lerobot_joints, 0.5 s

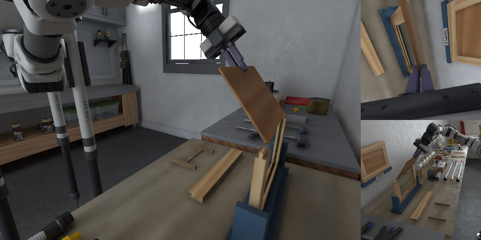R joints 18 112 -77 106 -103 95 -2, 721 290 1177, 62 1 -79, 79 1 62, 5. Torso joints 682. Base. Camera 877 -206 1188, -55 78 -30, 81 58 0
{"j1.pos": 18.1, "j2.pos": 112.2, "j3.pos": -77.0, "j4.pos": 106.5, "j5.pos": -103.2, "j6.pos": 95.1, "j7.pos": -2.2, "grip.pos": 5, "t1.pos": 681.7, "forward.pos": 0.0, "left.pos": 0.0, "turn_left.pos": 0.0}

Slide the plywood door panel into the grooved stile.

{"j1.pos": 18.2, "j2.pos": 111.7, "j3.pos": -77.9, "j4.pos": 107.4, "j5.pos": -104.0, "j6.pos": 94.6, "j7.pos": -1.4, "grip.pos": 0, "t1.pos": 681.8, "forward.pos": -0.1, "left.pos": 0.0, "turn_left.pos": 0.0}
